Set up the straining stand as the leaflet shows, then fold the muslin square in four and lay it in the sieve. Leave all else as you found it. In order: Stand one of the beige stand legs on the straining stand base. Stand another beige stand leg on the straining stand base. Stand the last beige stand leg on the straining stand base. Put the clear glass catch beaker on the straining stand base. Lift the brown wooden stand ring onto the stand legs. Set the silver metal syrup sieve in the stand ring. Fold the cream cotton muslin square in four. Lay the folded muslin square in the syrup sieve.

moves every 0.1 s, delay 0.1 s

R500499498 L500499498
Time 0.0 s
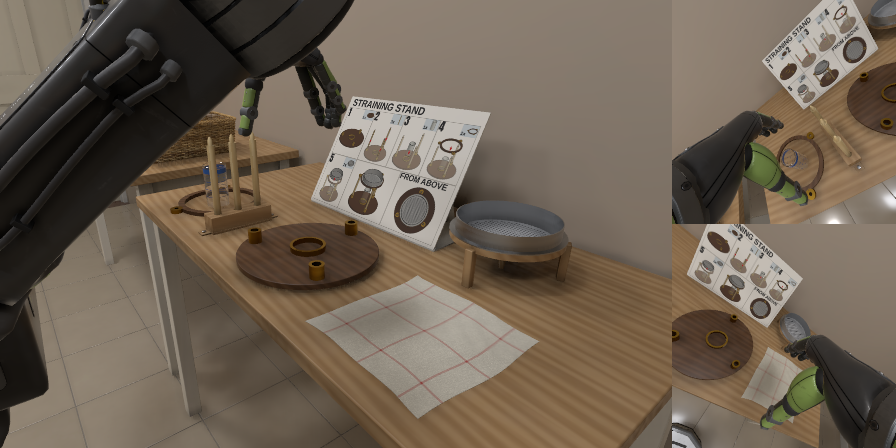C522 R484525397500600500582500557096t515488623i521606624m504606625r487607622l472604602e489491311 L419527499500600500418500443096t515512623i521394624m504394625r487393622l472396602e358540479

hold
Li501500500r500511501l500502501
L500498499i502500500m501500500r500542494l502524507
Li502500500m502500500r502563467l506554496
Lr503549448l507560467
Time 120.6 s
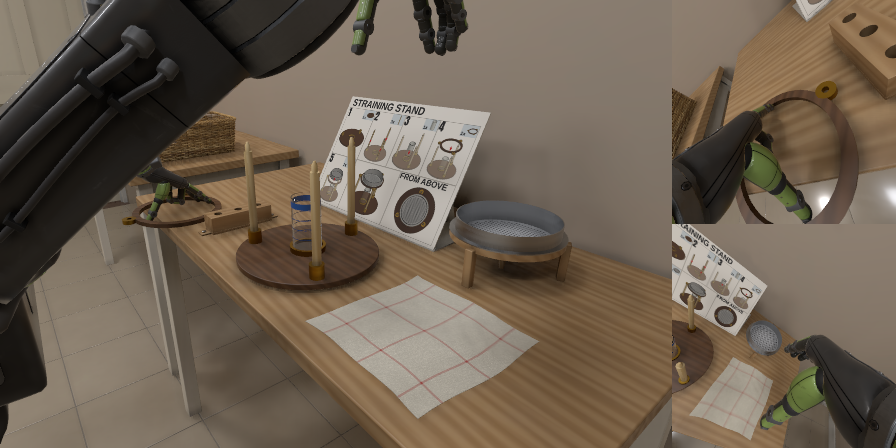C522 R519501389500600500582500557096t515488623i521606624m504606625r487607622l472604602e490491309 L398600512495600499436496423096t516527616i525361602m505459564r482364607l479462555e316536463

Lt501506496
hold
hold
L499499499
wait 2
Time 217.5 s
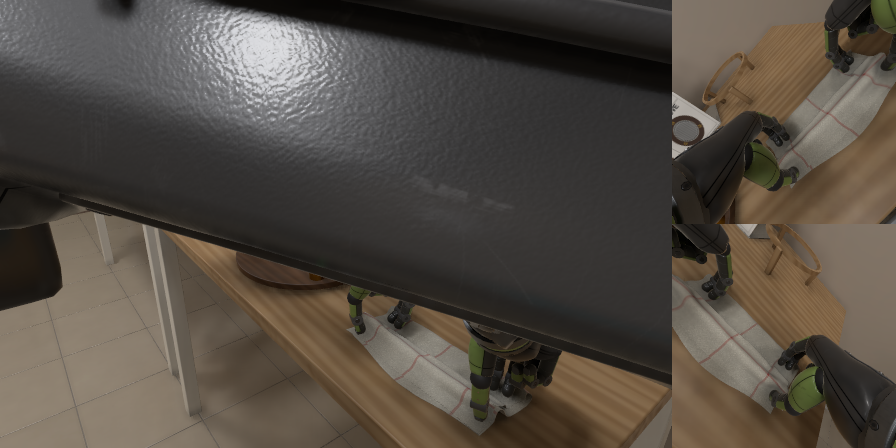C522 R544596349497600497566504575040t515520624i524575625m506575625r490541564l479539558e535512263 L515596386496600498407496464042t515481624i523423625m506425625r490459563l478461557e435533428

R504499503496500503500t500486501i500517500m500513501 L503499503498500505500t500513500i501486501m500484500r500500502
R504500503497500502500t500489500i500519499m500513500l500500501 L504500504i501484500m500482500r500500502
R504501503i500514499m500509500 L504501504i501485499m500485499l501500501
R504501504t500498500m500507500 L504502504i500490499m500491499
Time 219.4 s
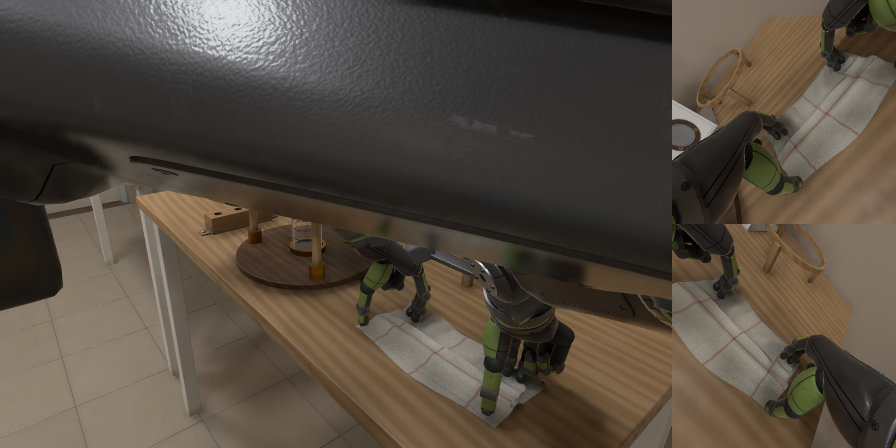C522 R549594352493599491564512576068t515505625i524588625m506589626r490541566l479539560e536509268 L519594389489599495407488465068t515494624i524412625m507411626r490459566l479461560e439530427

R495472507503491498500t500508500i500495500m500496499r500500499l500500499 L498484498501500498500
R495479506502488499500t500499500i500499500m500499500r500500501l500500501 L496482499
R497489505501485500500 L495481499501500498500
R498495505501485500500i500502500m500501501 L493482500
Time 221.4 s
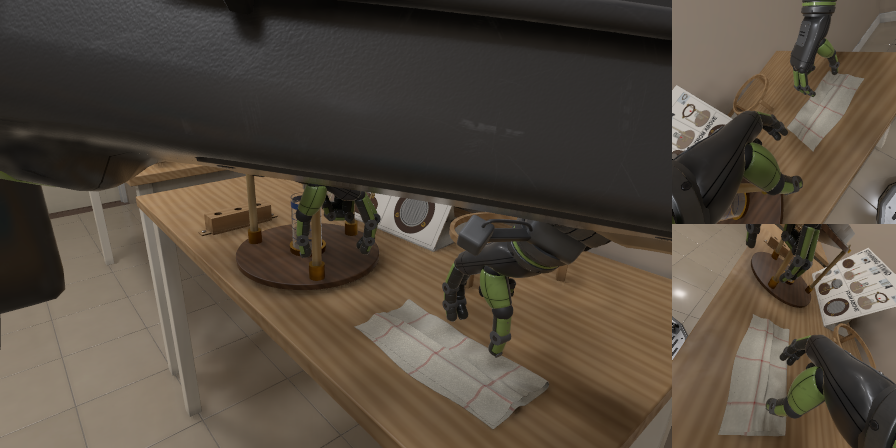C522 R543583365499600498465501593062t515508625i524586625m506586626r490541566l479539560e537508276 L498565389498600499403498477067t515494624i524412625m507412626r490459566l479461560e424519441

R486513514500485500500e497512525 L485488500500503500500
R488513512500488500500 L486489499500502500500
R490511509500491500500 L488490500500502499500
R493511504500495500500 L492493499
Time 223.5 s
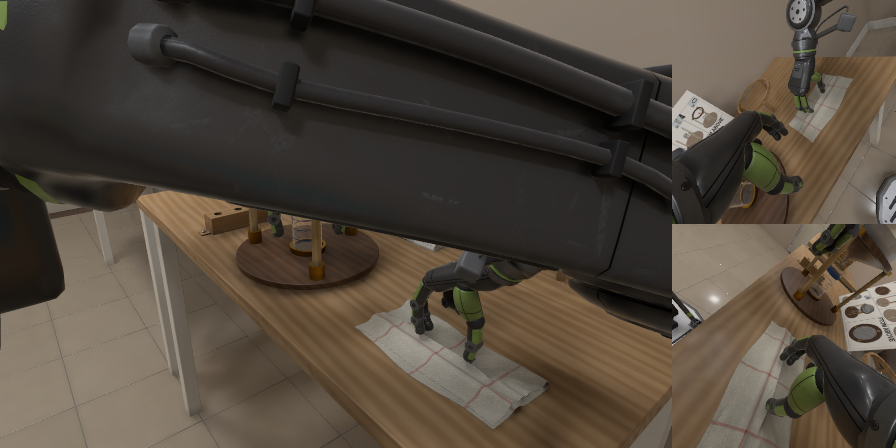C522 R536593373499600499442501581062t515508625i524586625m506586626r490541566l479539560e535517288 L490558389499600500402499482067t515494624i524412625m507412626r490459566l479461560e417515444

R500503500
R499504500
R499503499
R499502499501499499500
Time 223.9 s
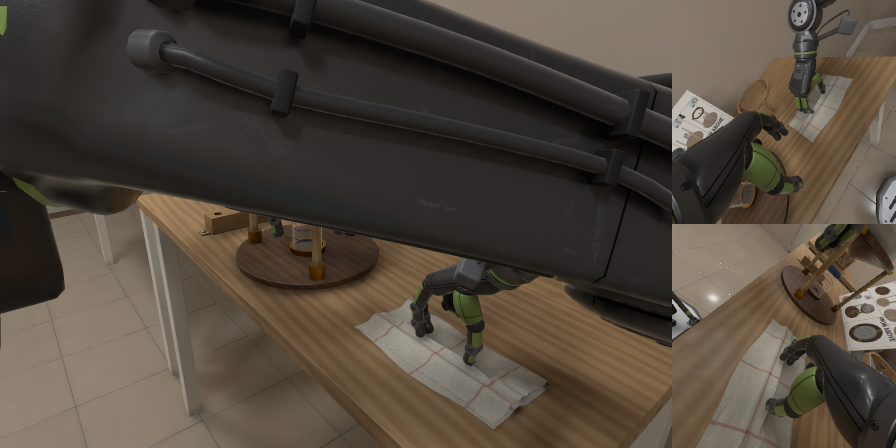C522 R536594373500600500442500581062t515508625i524586625m506586626r490541566l479539560e535518288 L490558389499600500402499482067t515494624i524412625m507412626r490459566l479461560e417515444

hold
hold
hold
R499500499
R499502499
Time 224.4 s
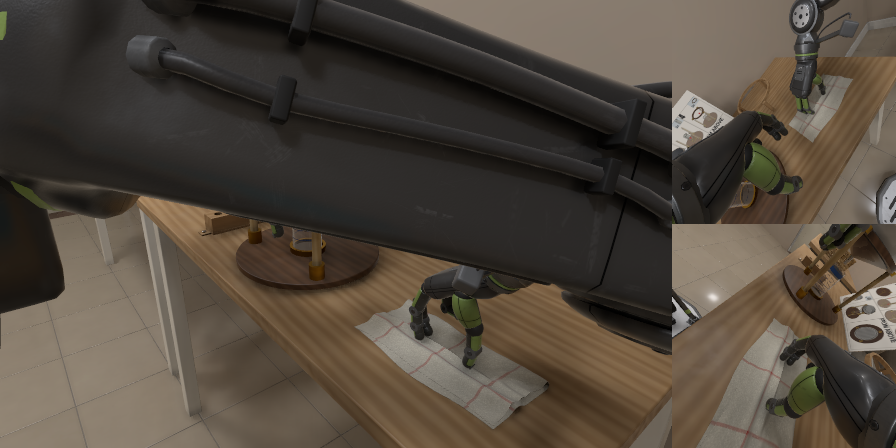C522 R536595373501600500441500581062t515508625i524586625m506586626r490541566l479539560e535518288 L490558389499600500402499482067t515494624i524412625m507412626r490459566l479461560e417515444

R499503500
R499503500
R499503499
Rm500501500
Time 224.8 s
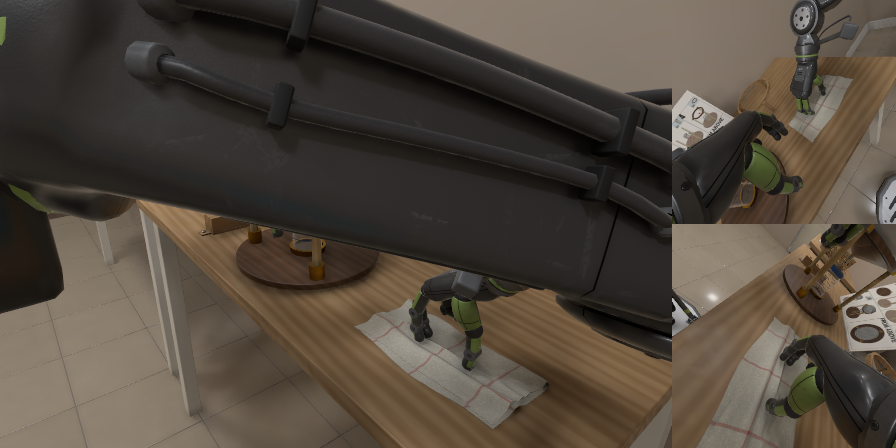C522 R536596373501600501441500581062t515508625i524586625m506585625r490541566l479539560e535519288 L490558389499600500402499482067t515494624i524412625m507412626r490459566l479461560e417515444

R499504499
hold
hold
R499503498
Rt499501499
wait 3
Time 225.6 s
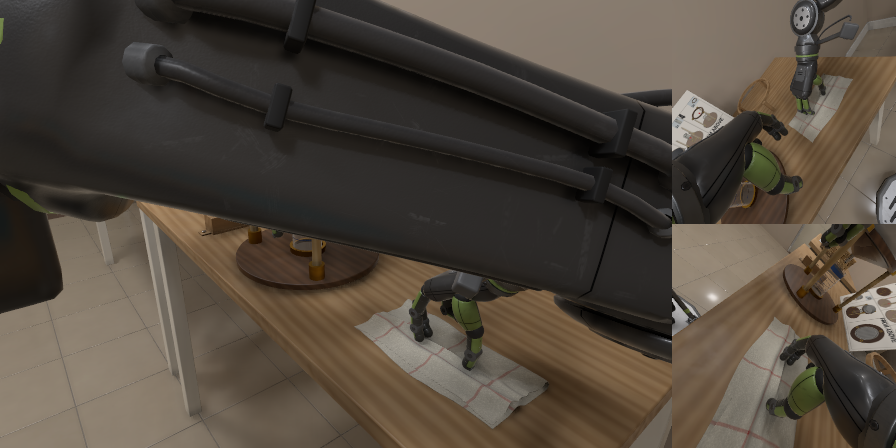C522 R536596373501600501441500581062t515508624i524586625m507585625r490541566l479539560e535519288 L490558389499600500402499482067t515494624i524412625m507412626r490459566l479461560e417515444

Rt500506500i500495500m500495500
R499503499499500500500
Rt500506500i500495500
Rt500505500i500495500m500495500
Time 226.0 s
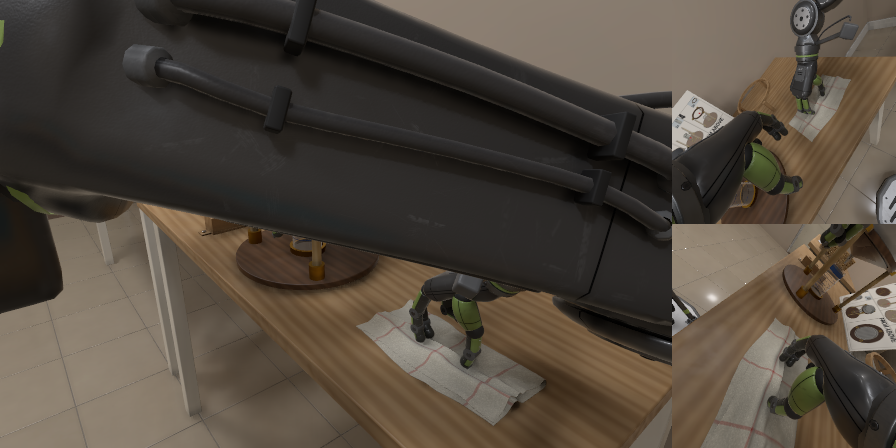C522 R536596373501600501441499581055t515512624i524583625m507582625r490541566l479539560e534519288 L490558389499600500402499482067t515494624i524412625m507412626r490459566l479461560e417515444

Ri500495500
Rt500504500i500495500m500495500
R499504498i500495500m500496500
Rt500504500i500495500m500496500
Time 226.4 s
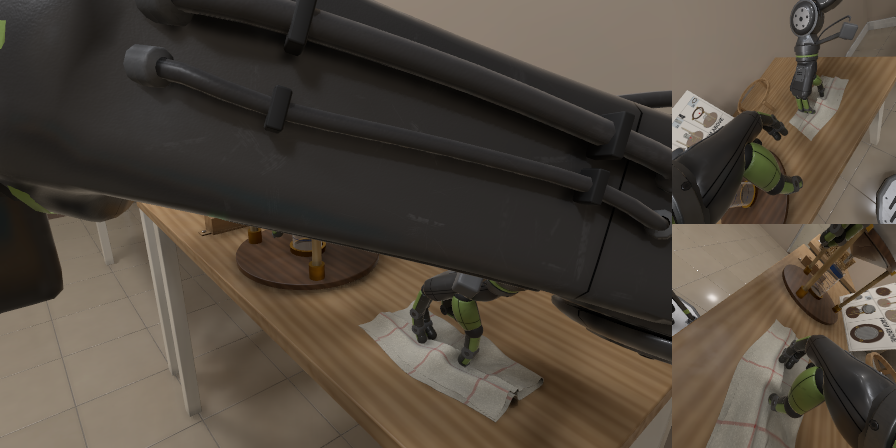C522 R536596373500600501441500581048t515515624i524580625m507577625r490541566l479539560e534519288 L490558389499600500402499482067t515494624i524412625m507412626r490459566l479461560e417515444

Rt500500501i500495500m500496500
R499503497i500495500m500496500
Rt500499500i500495500m500496500
Ri500495500m500496500
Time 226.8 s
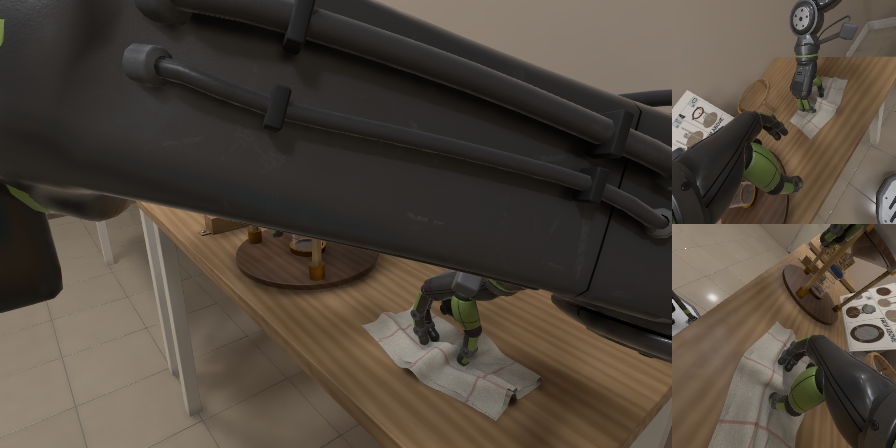C522 R536596373501600501441500581042t514517624i524576625m506572625r490541566l479539560e534519288 L490558389499600500402499482067t515494624i524412625m507412626r490459566l479461560e417515444

R499504498i500495500m500496500
Ri500495500m500496500
Ri500495500m500496500
Ri500495500m500496500
Ri500495500m500496500
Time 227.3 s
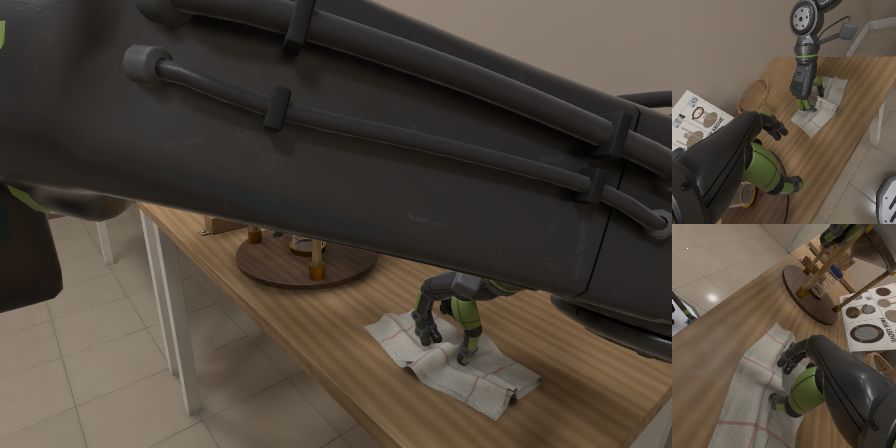C522 R536596373500600501441499581037t514516624i524571625m506566625r490541566l479539560e534519288 L490558389499600500402499482067t515494624i524412625m507412626r490459566l479461560e417515444

Ri500495500m500496500
R500503497i500495500m500496500
Ri500495500m500496500
R500504497i499495500m500496500
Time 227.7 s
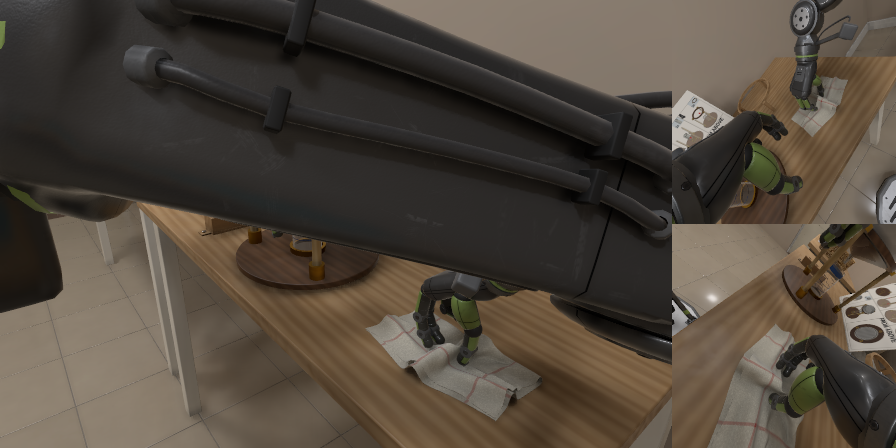C522 R536596373500600501441499581033t514516624i524566625m506561625r490541566l479539560e534519288 L490558389499600500402499482067t515494624i524412625m507412626r490459566l479461560e417515444

Ri499495500m500496500
Ri500495500m500495500
Ri500495500m500495500
Ri500495500m500495500
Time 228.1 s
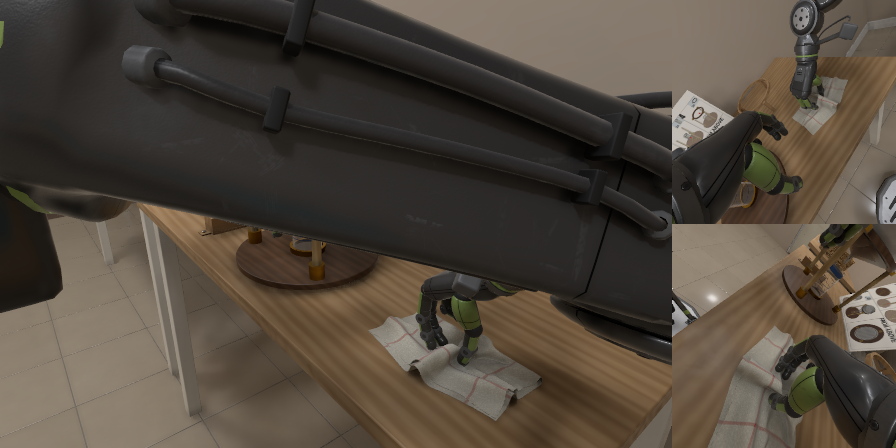C522 R536596373500600501441499581027t514516624i524561626m506555625r490541566l479539560e534519288 L490558389499600500402499482067t515494624i524412625m507412626r490459566l479461560e417515444

Ri500495500m500495500
Ri500494500m500495500
Ri500494500m500496500
Ri500494499
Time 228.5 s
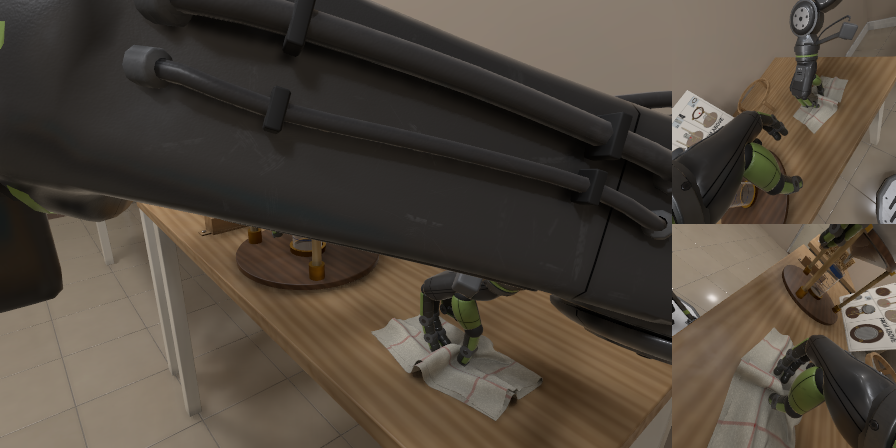C522 R536596373500600501441499581021t514516624i524554626m507549625r490541566l479539560e534519288 L490558389499600500402499482067t515494624i524412625m507412626r490459566l479461560e417515444

R499504497i500494499
Rt501509500i499498499m500498499l500500499
Rt501514499i499498499m499496498r500500497l500500497
Rt501516498i499497499m499496498l501500497
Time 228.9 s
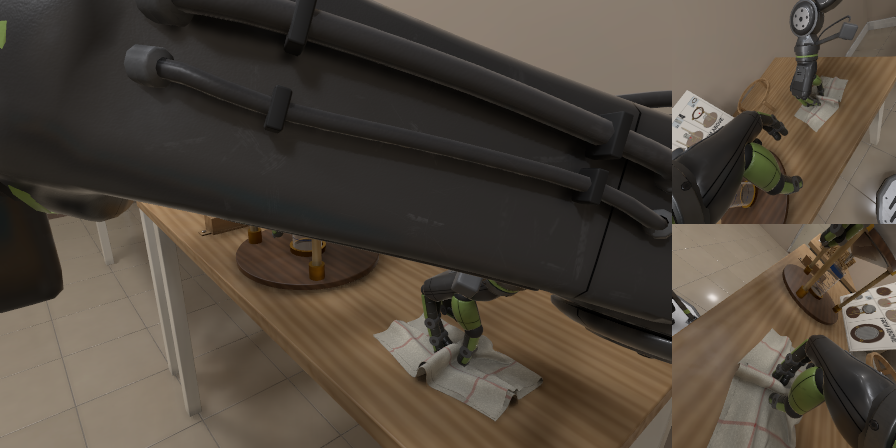C522 R536596373501600501441500581015t514517624i524547625m506546625r490541566l479539560e534519288 L490558389499600500402499482067t515494624i524412625m507412626r490459566l479461560e417515444

Rt501514498i499496499r500500497
Ri499496499r500500497l501501498
R498502499t501507499l500500498
Rt501508499i499497499r499500497l500500498
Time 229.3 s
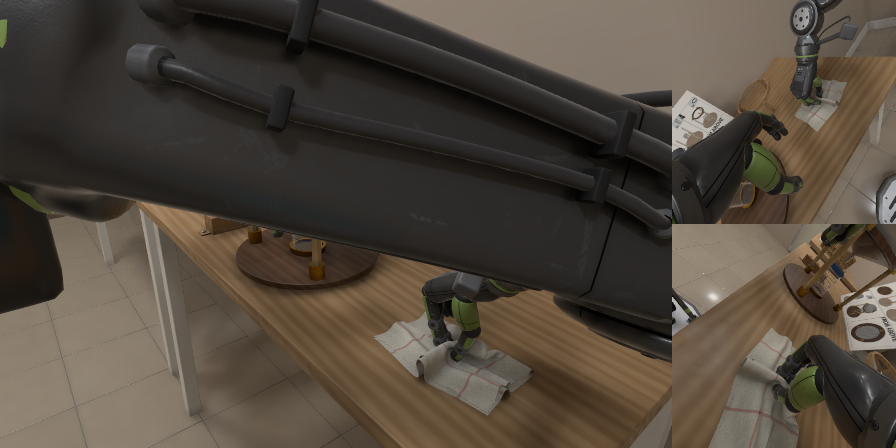C522 R537596373501600500441500581000t515529623i523545624m506543623r491540562l479540556e535519288 L490558389499600500402499482067t515494624i524412625m507412626r490459566l479461560e417515444

Rr499500497l500500498
Rl500501498
Rt501508498r500501497l500501498
Rt501511497i499496498m500496498l500501498
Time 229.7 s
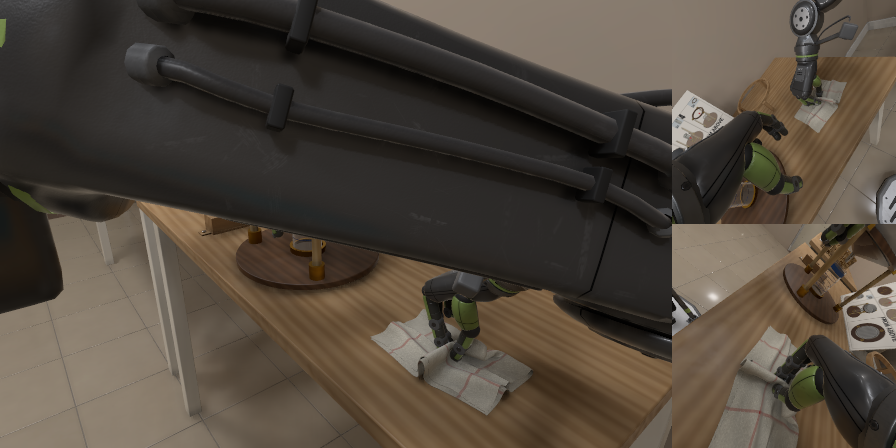C522 R537596373501600500441501581000t515530624i523544624m506544624r490540559l479540553e535519288 L490558389499600500402499482067t515494624i524412625m507412626r490459566l479461560e417515444

R498502499t501514496i498494497m499495497
Rr500501499l500501499
R498501499
Rr500502499
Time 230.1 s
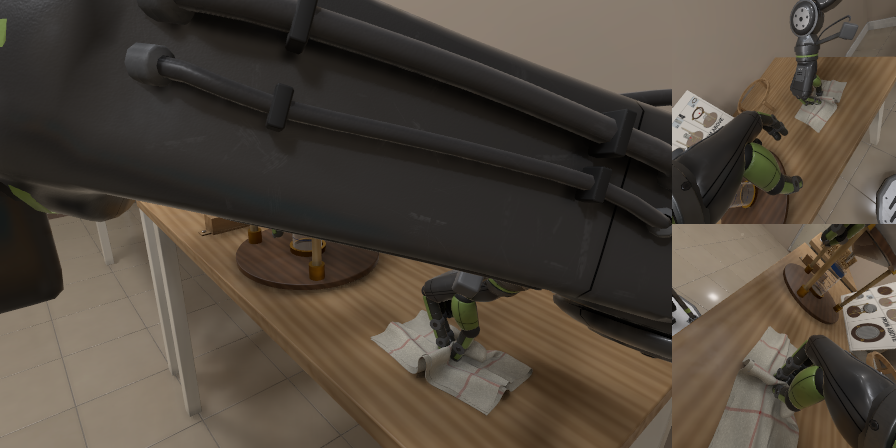C522 R536596373501600500441501581000t515530623i522543623m504542623r490542556l478542551e535519288 L490558389499600500402499482067t515494624i524412625m507412626r490459566l479461560e417515444

hold
hold
R498502499
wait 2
R499499499
Rt502514496
R498498499
R498496500
R499494500
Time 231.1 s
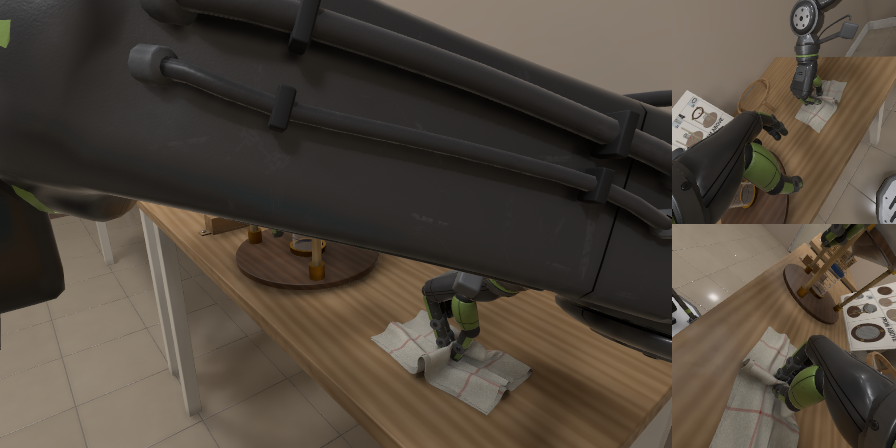C522 R536596373501600500441500581000t515530623i522543623m504542623r490543556l478542551e535519288 L490558389499600500402499482067t515494624i524412625m507412626r490459566l479461560e417515444

R499492500
R499490499
R500488499
R500487499
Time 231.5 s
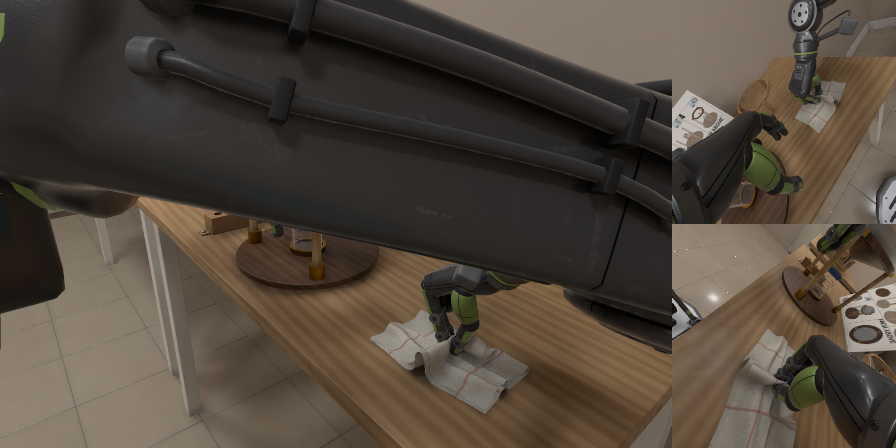C522 R536593373501600500441500581000t515530623i522543623m504542623r490543556l478542551e535518287 L490558389499600500402499482067t515494624i524412625m507412626r490459566l479461560e417515444

R499487500
R499487500
R499487500
R499489499
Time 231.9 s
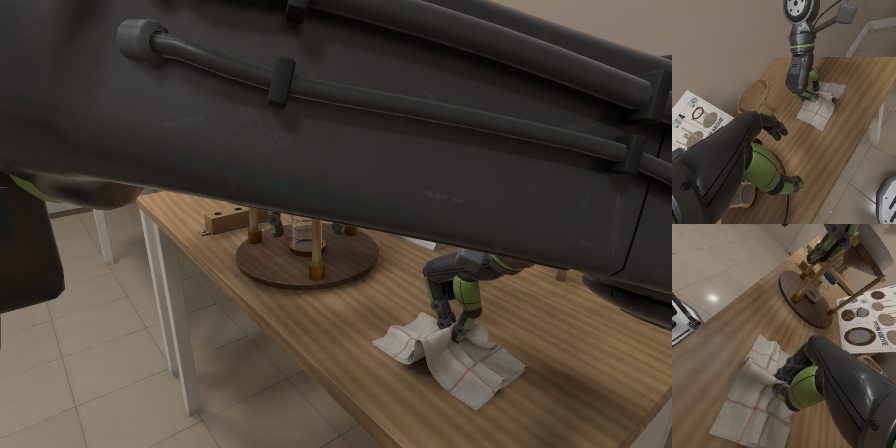C522 R536588373501600500441500581000t515530623i522543623m504542623r490543556l478542551e536515286 L490558389499600500402499482067t515494624i524412625m507412626r490459566l479461560e417515444

R499492499
hold
hold
hold
